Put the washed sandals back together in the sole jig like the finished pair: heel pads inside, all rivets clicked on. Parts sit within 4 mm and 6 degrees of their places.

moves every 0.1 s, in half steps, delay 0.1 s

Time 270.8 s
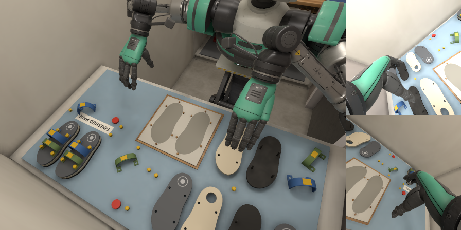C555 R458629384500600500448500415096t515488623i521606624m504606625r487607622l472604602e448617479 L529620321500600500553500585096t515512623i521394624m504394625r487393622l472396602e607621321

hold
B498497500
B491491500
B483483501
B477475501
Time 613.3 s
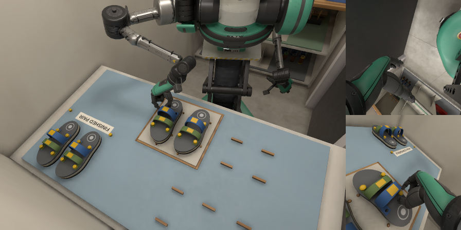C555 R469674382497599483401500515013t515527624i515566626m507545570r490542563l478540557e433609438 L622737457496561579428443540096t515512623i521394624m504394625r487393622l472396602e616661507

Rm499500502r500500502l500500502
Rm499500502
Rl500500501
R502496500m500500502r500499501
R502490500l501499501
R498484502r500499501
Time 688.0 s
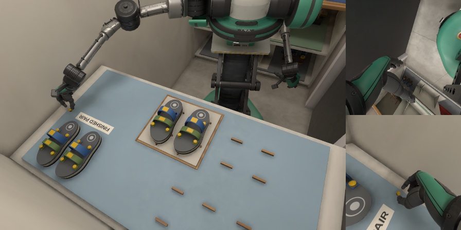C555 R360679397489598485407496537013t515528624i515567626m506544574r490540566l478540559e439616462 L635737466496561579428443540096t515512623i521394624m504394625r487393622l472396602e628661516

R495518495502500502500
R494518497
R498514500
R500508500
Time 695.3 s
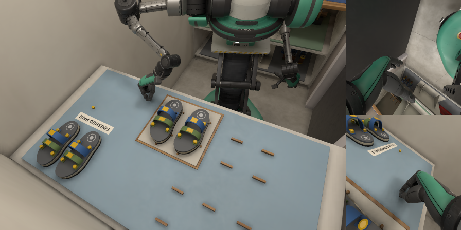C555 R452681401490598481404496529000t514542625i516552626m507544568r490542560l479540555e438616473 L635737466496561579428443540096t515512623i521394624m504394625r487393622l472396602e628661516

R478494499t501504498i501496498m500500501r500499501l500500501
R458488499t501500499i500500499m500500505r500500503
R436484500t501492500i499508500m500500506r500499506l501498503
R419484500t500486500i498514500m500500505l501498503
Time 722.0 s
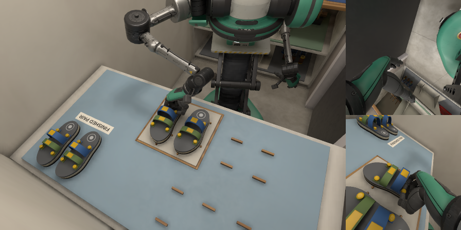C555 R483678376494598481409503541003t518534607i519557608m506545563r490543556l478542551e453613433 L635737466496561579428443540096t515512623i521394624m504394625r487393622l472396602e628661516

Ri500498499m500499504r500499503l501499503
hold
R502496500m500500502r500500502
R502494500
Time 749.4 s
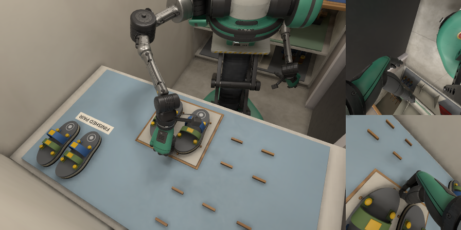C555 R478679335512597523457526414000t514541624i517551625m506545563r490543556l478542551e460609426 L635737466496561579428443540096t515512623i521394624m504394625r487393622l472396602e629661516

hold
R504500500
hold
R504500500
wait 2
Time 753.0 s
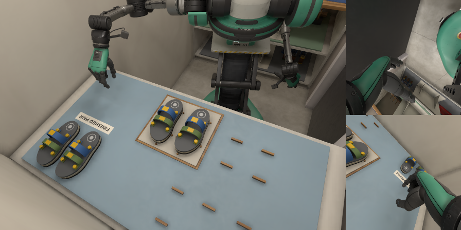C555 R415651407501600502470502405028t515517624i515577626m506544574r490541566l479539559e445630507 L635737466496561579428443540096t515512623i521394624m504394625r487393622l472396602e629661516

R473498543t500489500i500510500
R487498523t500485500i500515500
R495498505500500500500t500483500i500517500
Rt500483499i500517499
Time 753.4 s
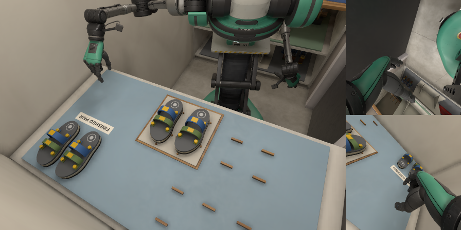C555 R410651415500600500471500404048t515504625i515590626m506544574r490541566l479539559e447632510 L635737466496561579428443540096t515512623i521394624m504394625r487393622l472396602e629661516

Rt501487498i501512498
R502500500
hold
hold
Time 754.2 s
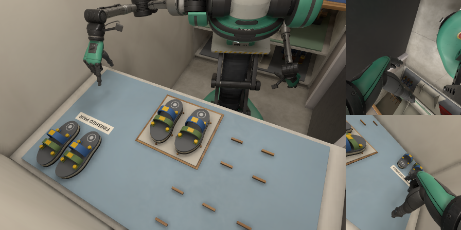C555 R410651415500600500471500404071t515488623i516605624m506544574r490541566l479539559e447632510 L635737466496561579428443540096t515512623i521394624m504394625r487393622l472396602e629661516

hold
hold
hold
hold
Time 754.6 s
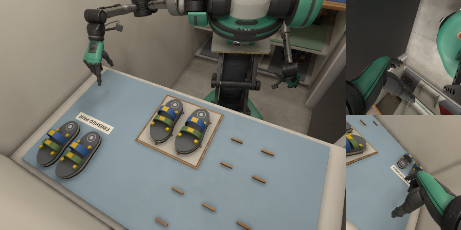C555 R410651415500600500471500404071t515488623i516605624m506544574r490541566l479539559e447632510 L635737466496561579428443540096t515512623i521394624m504394625r487393622l472396602e629661516

hold
hold
hold
hold
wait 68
done
